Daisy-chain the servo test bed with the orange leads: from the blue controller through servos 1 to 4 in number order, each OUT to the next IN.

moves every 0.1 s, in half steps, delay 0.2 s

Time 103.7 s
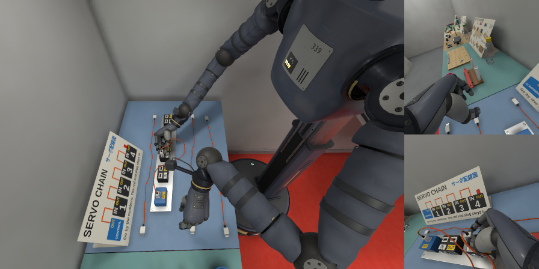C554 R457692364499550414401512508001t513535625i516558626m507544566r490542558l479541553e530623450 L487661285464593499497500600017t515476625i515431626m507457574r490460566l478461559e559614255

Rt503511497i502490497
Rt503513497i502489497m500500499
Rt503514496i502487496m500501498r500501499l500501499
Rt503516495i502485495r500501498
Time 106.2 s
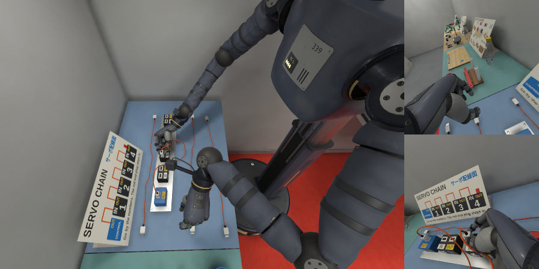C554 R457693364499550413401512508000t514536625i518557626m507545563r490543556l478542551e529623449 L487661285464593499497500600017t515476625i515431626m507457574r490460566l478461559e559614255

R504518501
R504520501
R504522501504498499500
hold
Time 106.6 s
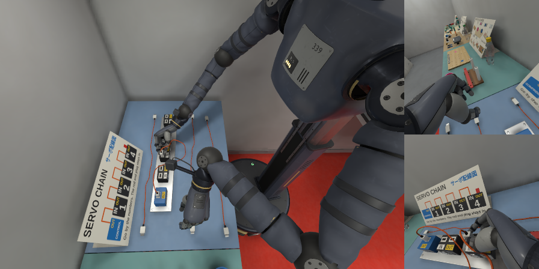C554 R457693364498549413401511508000t515536625i516557626m507545563r490543556l478542551e528623448 L487661285464593499497500600017t515476625i515431626m507457574r490460566l478461559e559614255

hold
hold
hold
hold
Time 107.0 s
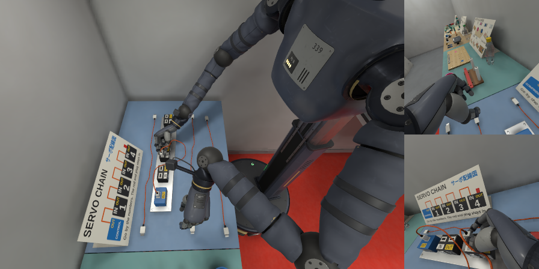C554 R457694364499550413401511507000t516536625i516557626m507545563r490543556l478542551e528622448 L487661285464593499497500600017t515476625i515431626m507457574r490460566l478461559e559614255

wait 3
R506522501
R508522500
R509526502
R509530502
R506530501
R508532500
R508536500
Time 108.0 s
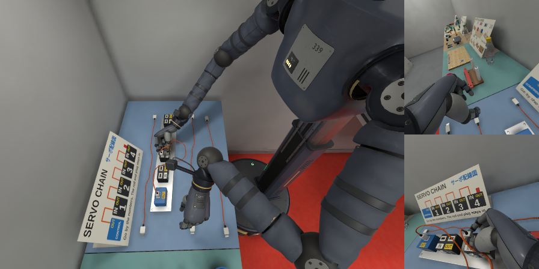C554 R457694364498550413401510507000t515536625i516557626m507545563r490543556l478541551e528623448 L487661285464593499497500600017t515476625i515431626m507457574r490460566l478461559e559614255

R508538500
R494504499500500498500
R496504499500500498500
hold
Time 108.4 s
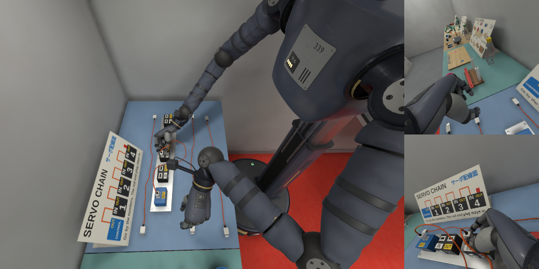C554 R457694364498551414401509507000t516535625i516556625m507545563r490542555l478541551e528623448 L487661285464593499497500600017t515476625i515431626m507457574r490460566l478461559e559614255

hold
hold
hold
hold
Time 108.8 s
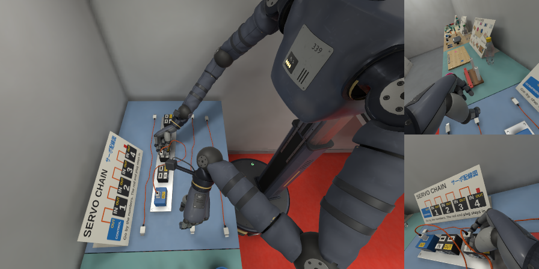C554 R456694364499551414401509507001t515535625i516556625m507545563r490543556l478542551e528623448 L487661285464593499497500600017t515476625i515431626m507457574r490460566l478461559e559614255

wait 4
R496504501i506470485
Rt503528488i504477489m500500501r500500501l500500501
R498502500t501510496i501494497m500500502r500497503l501497503
R499500502t501493499i499510500m499497508r500498506l501498505
R496492511t501489500i498513500m499499509l501498507
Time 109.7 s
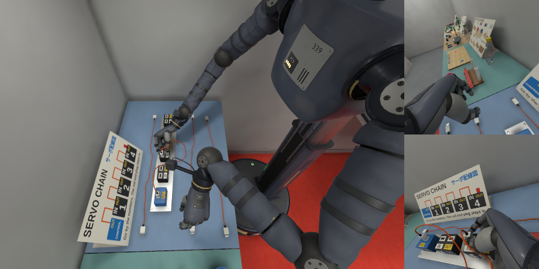C554 R456694364499551414401510507001t515535625i517556626m507545564r490542556l478541551e528623448 L487661285464593499497500600017t515476625i515431626m507457574r490460566l478461559e559614255

R495484524t501488500i498514500r500500506
R498472535t500491499i499508500m500501504r500500503
R500464543t500497500i500502500m500500502r500500502l500500502
R500458545t500501500i500499500r500500502
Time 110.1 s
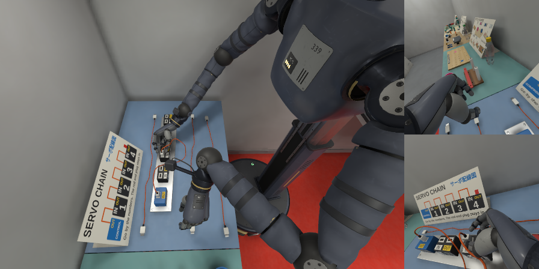C554 R456693367498551414401510508015t515526625i515568625m506543572r490540562l479539558e528622451 L486661285464593499497500600017t515476625i515431626m507457574r490460566l478461559e559614255

R500458543
R499466533r500500502
R499476523
R501488512
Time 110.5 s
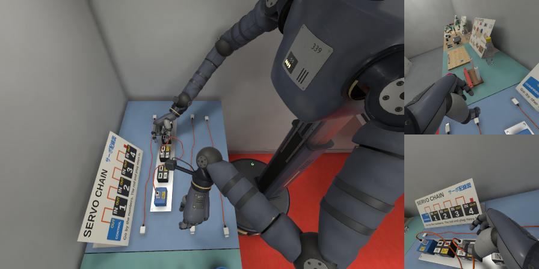C554 R456683377498551414401510508018t515524625i515570625m506543574r490540565l478539560e530614463 L487661285464593499497500600017t515476625i515431626m507457574r490460566l478461559e559614255

hold
hold
R497500513
hold
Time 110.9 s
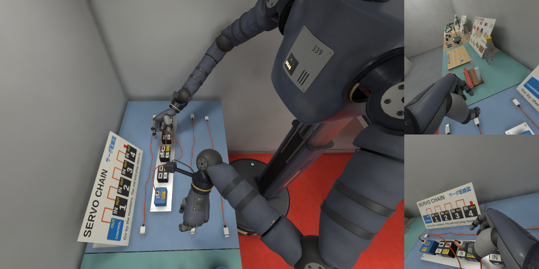C554 R456680378499551414401510507018t515524625i515570625m506543574r490540566l479539560e530613465 L487661284464593499497500600017t515476625i515431626m507457574r490460566l478461559e559614255

L498498509
R496500509500500502500
R499498496505498503500 L500498508
R508498473509494504500
R501500506500500500500 L501496506
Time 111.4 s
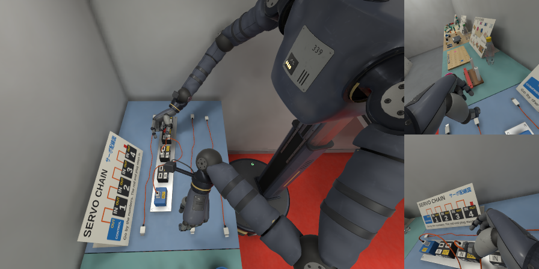C554 R455680378498552414401509507018t515524625i515570625m506543574r490540566l479539560e530613465 L486661284464593499497500600017t515476625i515431626m507457574r490460566l478461559e559614255

hold
hold
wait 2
R501498504500500500500
R499488496515500501500
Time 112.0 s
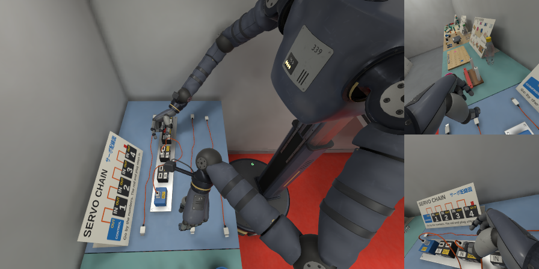C554 R456680377499552415401509507018t515524625i515570625m506543574r490540566l479539560e530614464 L486661285464593499497500600017t515476625i515431626m507457574r490460566l478461559e559614255

R497478488529500501500
R499500506500500500500
hold
hold
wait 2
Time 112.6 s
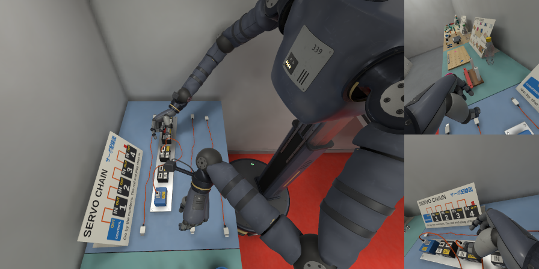C554 R456680376499553415401509506018t515524625i515570625m506543574r490540566l479539560e531614464 L486661285464593499497500600017t515476625i515431626m507457574r490460566l478461559e559614255

hold
R501500504
R500500500
R500500498
R499500496
R499498494
R498496490
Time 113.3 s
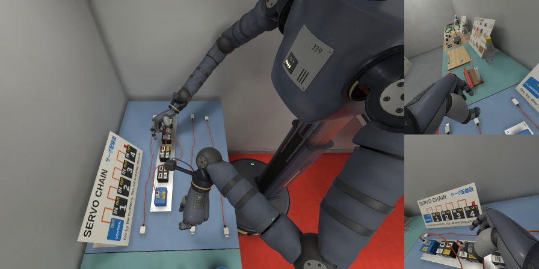C554 R456680376499553415401509507018t515524625i515570625m506543574r490540566l479539560e531615463 L486661285464593499497500600017t515476625i515431626m507457574r490460566l478461559e559614255

R497496486
R496494482
R494492481
R493488477
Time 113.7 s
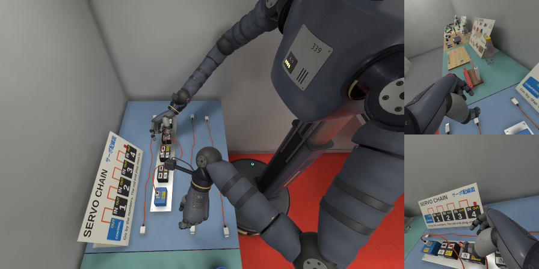C554 R455679373499553415401509507018t515524625i515570625m506543574r490540566l479539560e531616462 L486661285464593499497500600017t515476625i515431626m507457574r490460566l478461559e559614255

R492488475
R494492485
hold
hold
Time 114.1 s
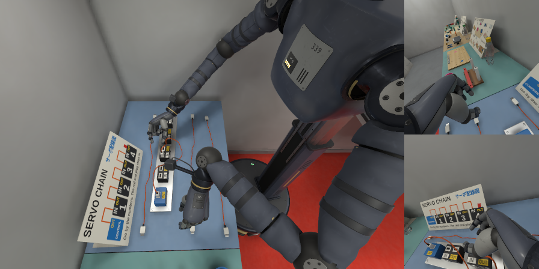C554 R453677369499553415401509506018t515524625i515570625m506543574r490540566l479539560e531618459 L486661285464593499497500600017t515476625i515431626m507457574r490460566l478461559e559614255

hold
R501500498
R509502488505496503500
R520506473516488507500
R530508460527482512500
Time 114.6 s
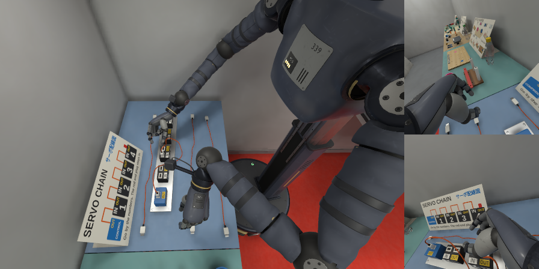C554 R454677368499553415401508506018t515524625i515570625m506543574r490540566l479539560e531618458 L486661285464593499497500600017t515476625i515431626m507457574r490460566l478461559e559614255

R536510453535476519500e521530468
R539508454544474523500e528534461
R535502463551474525500e533536455
R526496480556478528500e538538452
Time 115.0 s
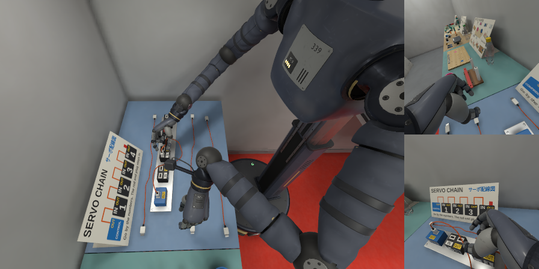C554 R461679359504571430400498491018t515524625i515570625m506543574r490540566l479539560e534623454 L486661285464593499497500600017t515476625i515431626m507457574r490460566l478461559e559614255

R516492498557482526500e542536449
R508486519558488521500e544532449
R506482534557494517500e544528451
R506480544552500513500e541524456
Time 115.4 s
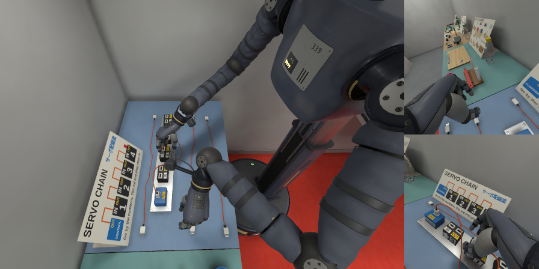C554 R466679359495596471405486471018t515524625i515570625m506543574r490540566l479539560e545633441 L486661285464593499497500600017t515476625i515431626m507457574r490460566l478461559e559614255

R507482548543502507500e537518463
R508486543533504502500e528512471
R507490531523504501500e518506481
R504496516e508502490
